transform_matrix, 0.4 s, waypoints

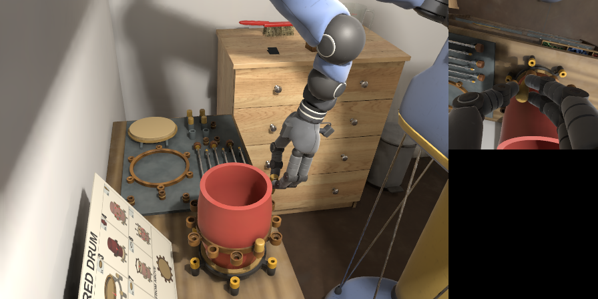R 515 -80 204, 26 -5 -97, -9 99 -8, 10, tips 0 -18 176, 15 12 177, -15 17 178. Base. Camera 810 571 782, -19 -79 -58, -98 21 3
matrix: -0.962 -0.090 0.256 0.515 -0.106 0.993 -0.052 -0.080 -0.250 -0.077 -0.965 0.204; gripper: 0.010; thumb: 0.000 -0.018 0.176; index: 0.015 0.012 0.177; middle: -0.015 0.017 0.178
base: 0.000 0.000 0.000

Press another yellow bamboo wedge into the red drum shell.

matrix: -0.945 -0.206 0.255 0.518 -0.218 0.976 -0.019 -0.012 -0.245 -0.074 -0.967 0.200; gripper: 0.000; thumb: 0.000 -0.010 0.173; index: 0.015 0.008 0.176; middle: -0.015 0.006 0.174
base: 0.000 0.000 -0.001
